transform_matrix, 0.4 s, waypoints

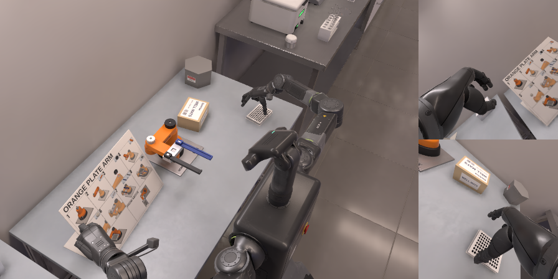R 367 -686 91, 0 3 -100, 100 1 0, 96, tips 15 -12 123, 24 105 124, 7 106 125, -10 40 66, -22 39 59. L 398 367 373, 51 -14 -85, -82 22 -53, 30, tips 15 -24 124, 24 -69 126, 6 -69 125, -10 -40 66, -22 -40 59. Base. Camera -118 743 1423, 31 -62 -73, -86 -51 7
right matrix: -0.009 1.000 -0.002 0.367 1.000 0.009 0.025 -0.686 0.025 -0.002 -1.000 0.091; gripper: 0.096; thumb: 0.015 -0.012 0.123; index: 0.024 0.105 0.124; middle: 0.007 0.106 0.125; ring: -0.010 0.040 0.066; little: -0.022 0.039 0.059
left matrix: -0.259 -0.818 0.514 0.398 -0.966 0.221 -0.135 0.367 -0.003 -0.532 -0.847 0.373; gripper: 0.030; thumb: 0.015 -0.024 0.124; index: 0.024 -0.069 0.126; middle: 0.006 -0.069 0.125; ring: -0.010 -0.040 0.066; little: -0.022 -0.040 0.059
base: 0.000 0.000 0.000

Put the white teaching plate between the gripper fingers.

right matrix: 0.111 0.994 0.004 0.354 0.994 -0.111 0.000 -0.750 0.001 0.004 -1.000 0.055; index: 0.024 0.105 0.125; middle: 0.006 0.106 0.125; little: -0.021 0.039 0.059
left matrix: -0.259 -0.818 0.514 0.399 -0.966 0.220 -0.136 0.368 -0.002 -0.532 -0.847 0.373; gripper: 0.031; thumb: 0.015 -0.024 0.125
base: 0.000 0.001 0.000
